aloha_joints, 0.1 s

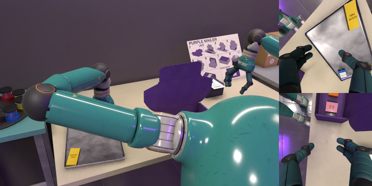R joints 89 77 -34 109 109 -102 38, 460 -224 195, -4 25 -97, 94 34 5, 60, tips 0 -39 145, 12 37 146, -12 38 147. L joints 80 115 -52 126 -72 80 92, 373 386 125, 0 -1 -100, 56 83 -1, 70, tips 0 44 145, 12 -43 146, -12 -43 147. Torso joints 380. Base. Camera -439 398 713, 86 -16 -48, -19 -98 -1
[1.401, 2.015, -0.913, 2.208, -1.256, 1.388, 1.609, 0.55, 0.000, 0.044, 0.145, 0.012, -0.043, 0.146, -0.012, -0.043, 0.147, 1.556, 1.345, -0.593, 1.908, 1.895, -1.775, 0.657, 0.47, 0.000, -0.039, 0.145, 0.012, 0.037, 0.146, -0.012, 0.038, 0.147, 0.380, 0.000, 0.000, 0.000]

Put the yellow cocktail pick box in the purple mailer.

[1.423, 2.111, -1.062, 2.098, -1.246, 1.321, 1.630, 0.55, 0.000, 0.044, 0.146, 0.012, -0.043, 0.147, -0.012, -0.042, 0.147, 1.560, 1.344, -0.593, 1.908, 1.895, -1.778, 0.659, 0.48, 0.000, -0.040, 0.145, 0.012, 0.037, 0.147, -0.012, 0.038, 0.147, 0.379, 0.000, 0.000, 0.000]
